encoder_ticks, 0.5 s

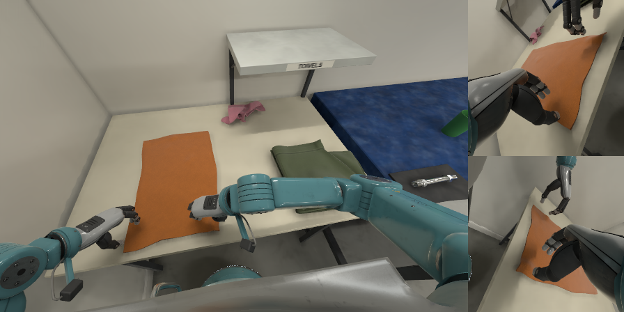R joints 48 25 -78 127 32 -69 17, 306 38 69, 9 2 -100, 29 96 5, 43, tips 15 18 124, 21 76 125, 4 76 125. L joints -24 25 16 144 42 -75 -15, 302 270 60, 3 -2 -100, -89 46 -4, 44, tips 15 -17 124, 21 -76 126, 4 -76 126. Torso joints 311. Base. Head -8 52. Camera 141 -11 559, 61 -8 -79, -14 -99 0
2600,2334,1165,3497,2416,1258,2243,43,15,18,124,21,76,125,4,76,125,1773,2332,2232,3684,2528,1192,1881,44,15,-17,124,21,-76,126,4,-76,126,311,0,0,2048,1958,2641

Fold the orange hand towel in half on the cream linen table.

2606,2336,1187,3490,2426,1253,2260,40,15,19,124,21,74,125,4,75,125,1811,2334,2221,3675,2519,1176,1906,40,15,-19,124,22,-74,126,4,-74,126,311,0,0,2048,1958,2640
